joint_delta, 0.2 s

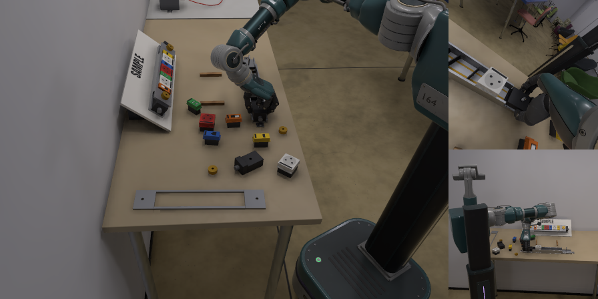R joints 84 93 -114 103 -75 92 34, 235 -435 28, -2 -1 -100, -90 44 1, 38, tips 14 20 124, 24 73 125, 6 73 125, -10 43 56, -22 42 51. Torso joints 639. Base. Camera 790 294 744, -36 -61 -70, -87 49 2

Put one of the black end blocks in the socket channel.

R501503502503499503502503t500498500i500502500m500502500r500500500l500500500 B500500500
